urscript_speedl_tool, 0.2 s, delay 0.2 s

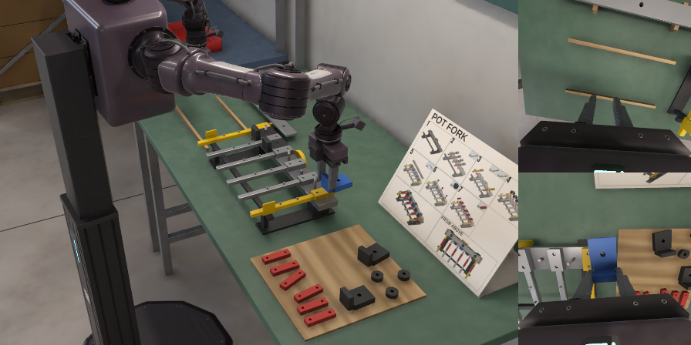R 150 944 1395, 0 100 0, 48 -1 -88, 39. L -224 934 2000, 0 100 0, 51 0 -86, 31. Base. Camera 1084, -1 55 84, 100 3 0

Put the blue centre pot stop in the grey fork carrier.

speedl(in_tool([-0.014, -0.237, 0.000, 0.02, -0.03, 0.08]), a=5) # right
rq_move(255) # right
speedl(in_tool([0.000, 0.000, 0.000, 0.00, 0.00, 0.00]), a=5) # left
rq_move(184) # left
set_base([0.000, 0.000, 0.00])
